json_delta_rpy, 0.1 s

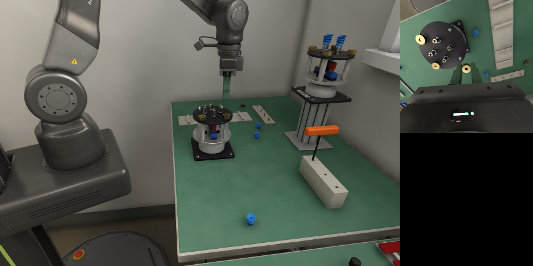R 517 -33 994, 0 0 -100, 55 84 0, 19. Base. Camera 119 -612 1259, 40 76 -51, 88 -47 -1

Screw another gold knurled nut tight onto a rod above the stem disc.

{"arm": {"position": {"x": -5.1, "y": -2.4, "z": -2.3}, "rotation": {"roll": 0.0, "pitch": 0.0, "yaw": 6.2}, "grip": 0.00}}
